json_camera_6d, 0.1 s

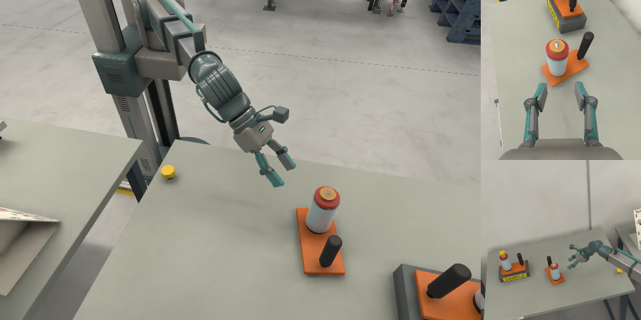R 94 28 648, 60 77 22, -52 58 -62, 50. Camera 644, 0 -68 -73
{"arm": {"position": [0.094, 0.028, 0.648], "rotation": [0.608, -0.259, -0.750, -0.523, 0.581, -0.624], "gripper": 0.050}}

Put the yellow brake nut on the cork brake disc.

{"arm": {"position": [0.044, 0.021, 0.671], "rotation": [0.756, -0.213, -0.619, -0.398, 0.602, -0.693], "gripper": 0.053}}
